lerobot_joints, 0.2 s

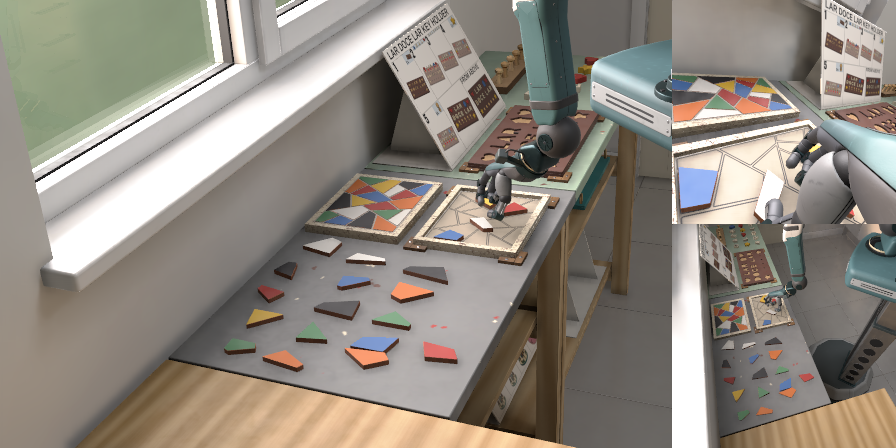R joints -20 77 113 -54 36, 480 187 37, 6 40 -92, 99 -14 0, 26, tips 17 19 107, 16 75 108, 6 44 74. Torso joints 816. Base. Camera -1030 974 866, 85 -28 -44, -34 -94 -8
{"j1.pos": -20.0, "j2.pos": 77.3, "j3.pos": 113.1, "j4.pos": -53.5, "j5.pos": 36.2, "grip.pos": 27, "thumb_x.pos": 16.5, "thumb_y.pos": 18.6, "thumb_z.pos": 107.3, "index_x.pos": 16.4, "index_y.pos": 74.7, "index_z.pos": 108.2, "middle_x.pos": 6.3, "middle_y.pos": 43.6, "middle_z.pos": 74.3, "t1.pos": 815.8, "forward.pos": 0.0, "left.pos": 0.0, "turn_left.pos": 0.0}

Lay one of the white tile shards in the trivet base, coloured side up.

{"j1.pos": -20.4, "j2.pos": 75.5, "j3.pos": 112.4, "j4.pos": -48.4, "j5.pos": 28.0, "grip.pos": 20, "thumb_x.pos": 16.5, "thumb_y.pos": 21.6, "thumb_z.pos": 106.3, "index_x.pos": 16.4, "index_y.pos": 72.7, "index_z.pos": 107.2, "middle_x.pos": 5.3, "middle_y.pos": 43.7, "middle_z.pos": 74.3, "t1.pos": 815.8, "forward.pos": 0.1, "left.pos": 0.0, "turn_left.pos": 0.0}
